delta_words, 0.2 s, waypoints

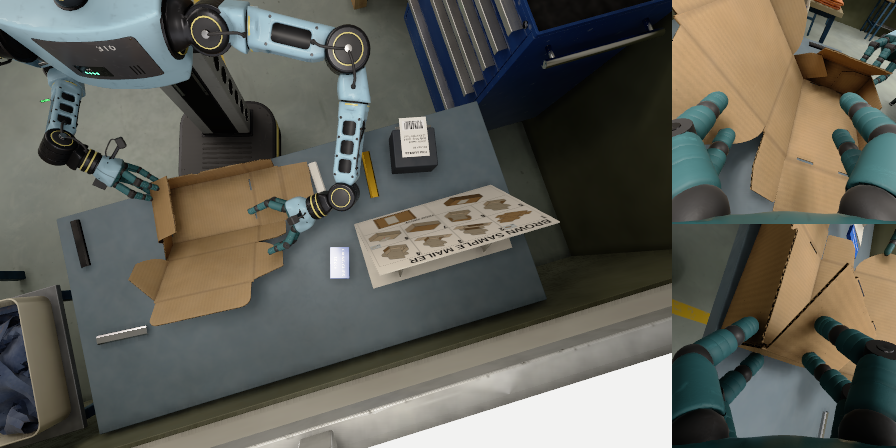R -501 1017 226, 73 61 -32, 40 -75 -52, 46, tips 19 -29 131, 19 33 131, -19 25 131, -19 -27 131. L -174 954 110, -88 36 -31, -42 -25 88, 93, tips 19 54 131, 19 -55 131, -19 -55 131, -19 55 131. Base. Camera 1110, 0 99 13, 100 0 0

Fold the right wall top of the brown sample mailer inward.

R down 1 tipaway 0 close 4t500500500i500497500m500500500r500500500 L right 6 up 1 near 3 tipaway 3 ccw 4 tipleft 3 open 1t500501500i500500500m500500500r500501500 B500500500
